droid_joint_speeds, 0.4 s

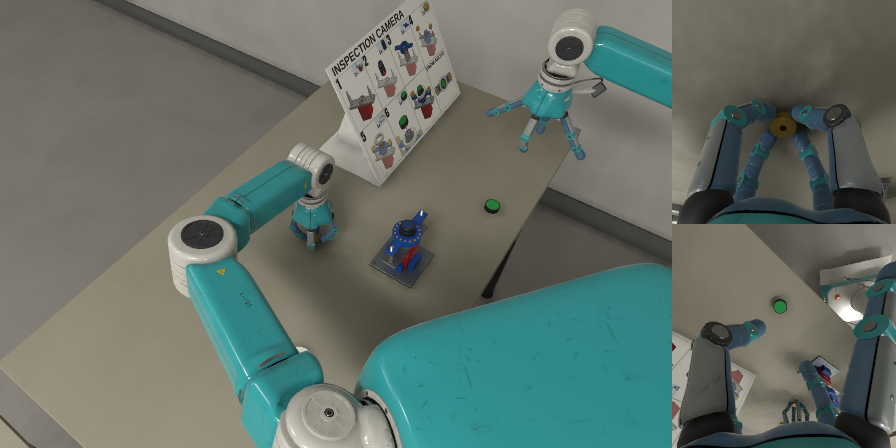R joints 85 61 -60 91 98 -102 -74, 498 -276 220, 0 0 -100, -55 84 0, 50, tips 0 -32 123, 93 0 111, 0 32 123, -95 0 110. L joints 81 36 -81 73 -91 78 30, 542 157 14, 0 0 -100, 92 -38 0, 25, tips 0 19 123, 20 0 123, 0 -19 123, -19 0 123. Torso joints 409. Camera -109 305 897, 60 -18 -78, -29 -96 0

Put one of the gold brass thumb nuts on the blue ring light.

[0.00, 0.00, 0.00, 0.00, 0.00, 0.00, 0.00, 0.60, 0.000, 0.000, 0.000, 0.000, 0.000, 0.000, 0.000, 0.000, 0.000, 0.000, 0.000, 0.000, 0.00, 0.00, 0.00, 0.00, 0.00, 0.00, 0.00, 0.95, 0.000, -0.011, -0.006, -0.017, 0.000, -0.008, 0.000, 0.018, -0.010, 0.018, 0.000, -0.009, 0.000]
